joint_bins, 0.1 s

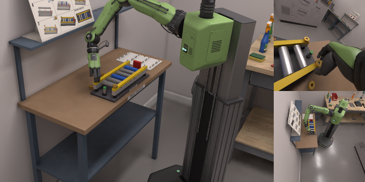R joints -55 118 89 40 61, 416 -399 89, -3 0 -100, 37 93 -1, 38, tips 15 20 124, 23 73 125, 6 73 125, -10 40 66. Torso joints 759. Base. Camera 1087 1161 964, -45 -75 -49, -87 49 5

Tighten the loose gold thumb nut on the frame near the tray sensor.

125 133 126 132 112 90 128 131 128 128 125 128 128 125 128 128 128 128 128 128 128 128
